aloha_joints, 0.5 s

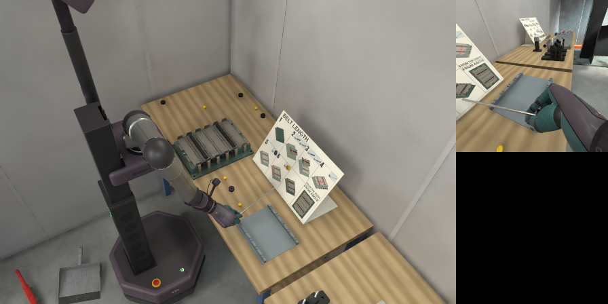R joints 94 64 19 120 -32 -45 38, 308 -383 69, 67 10 -73, 14 -99 0, 0, tips 15 38 125, 16 53 126, 6 44 66, -10 41 59, -21 40 54. Torso joints 826. Base. Camera -173 -1131 1488, 32 57 -75, 87 -49 1
[1.634, 1.112, 0.335, 2.088, -0.559, -0.784, 0.657, 0.00, 0.015, 0.038, 0.125, 0.016, 0.053, 0.126, 0.006, 0.044, 0.066, -0.010, 0.041, 0.059, -0.021, 0.040, 0.054, 0.826, 0.000, 0.000, 0.000]

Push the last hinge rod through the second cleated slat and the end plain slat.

[1.616, 1.201, 0.499, 1.813, -1.501, -0.466, 1.140, 0.00, 0.016, 0.047, 0.123, 0.018, 0.046, 0.124, 0.006, 0.044, 0.067, -0.010, 0.041, 0.060, -0.021, 0.040, 0.054, 0.826, 0.000, 0.000, 0.000]
